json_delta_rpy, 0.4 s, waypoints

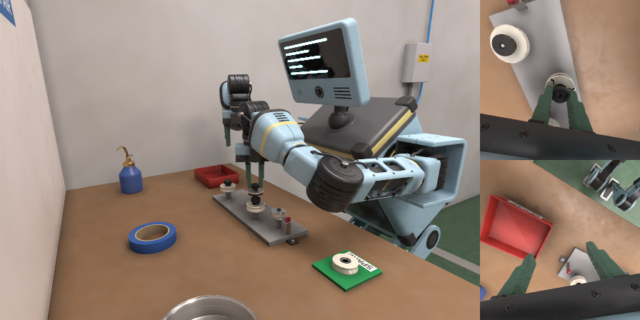R 425 -214 1012, 0 0 -100, -71 70 0, 80. L 473 -1 933, 0 1 -100, -91 41 0, 24. Base. Camera 843 721 1223, -39 -88 -26, -91 41 -3

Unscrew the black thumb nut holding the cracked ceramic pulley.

{"right": {"position": {"x": 0.6, "y": -0.2, "z": 0.5}, "rotation": {"roll": -0.2, "pitch": -0.1, "yaw": -0.1}}, "left": {"position": {"x": 0.3, "y": -0.8, "z": -0.2}, "grip": 0.34}, "base": {"forward": -0.5, "left": -0.1, "turn_left": 0.0}}
